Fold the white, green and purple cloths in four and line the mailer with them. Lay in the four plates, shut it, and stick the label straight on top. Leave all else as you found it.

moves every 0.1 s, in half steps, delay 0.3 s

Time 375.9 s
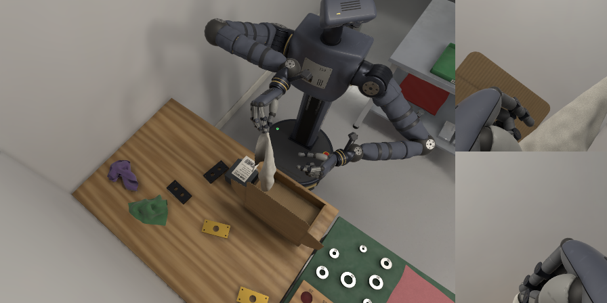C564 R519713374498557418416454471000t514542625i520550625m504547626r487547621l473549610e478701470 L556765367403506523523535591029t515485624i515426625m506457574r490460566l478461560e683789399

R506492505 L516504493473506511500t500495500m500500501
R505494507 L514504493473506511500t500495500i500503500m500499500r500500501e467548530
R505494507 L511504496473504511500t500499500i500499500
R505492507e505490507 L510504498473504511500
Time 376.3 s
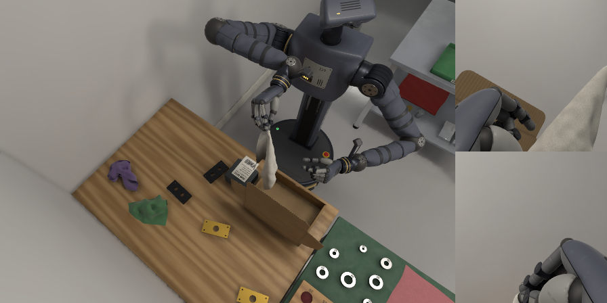C564 R520711375498557418416454471000t514542625i520550625m504547626r487547621l473549610e478700470 L561766365403504526524555580022t515480624i515430625m506457574r490460566l479461559e678801409

R505492507 L508504499473504511500t500501500m500500501
R505492507 L507502501473504511500
R505494507 L506502500474506512500
R505494510 L506502500474506512500
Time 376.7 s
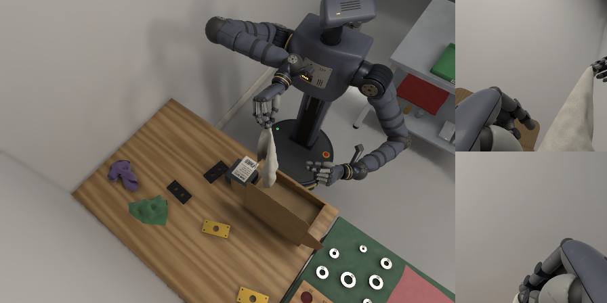C564 R521710376498557418416454471000t514542625i520550625m504547626r487547621l473549610e479698471 L563767364404502528521572566022t515479624i515428625m506456574r490460566l479461560e671810413

R505492510 L504502501471504512500
R506490508 L504502501471504512500
R506490508 L504502501473506511500
R506490508 L503502500473506511500e461510491
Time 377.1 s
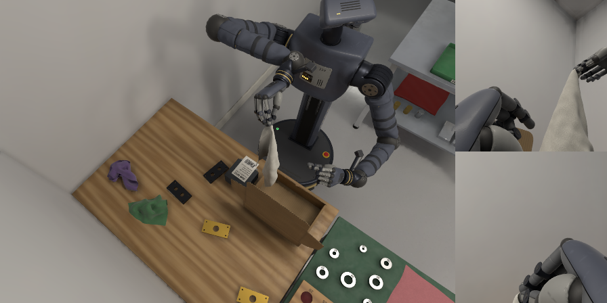C564 R522709378498557418416454471000t514542625i520550625m504547626r487547621l473549610e479698472 L565767364405500532516586549022t515479624i515428625m506456574r490460566l479461560e662814414

R505492510 L504504498473504514500
R504492508 L503504500473504514500
R504490508 L504502501474504512500
R505490507 L504502501474504512500
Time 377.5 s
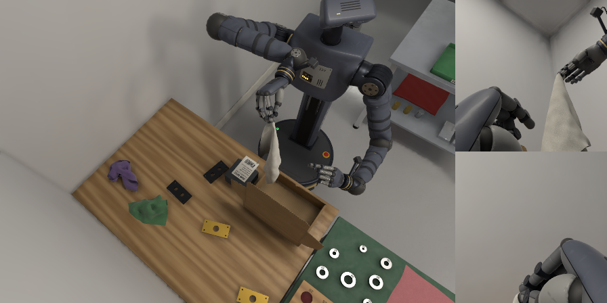C564 R524706380498557418416454471000t514542625i520550625m504547626r487547621l473549610e480696472 L565768364406498535509595530022t515479624i515428625m506456574r490460566l479461560e654817413

R506492505 L504504501473504514500
R506494505 L502504501474506512500
L500502500482504509500
hold
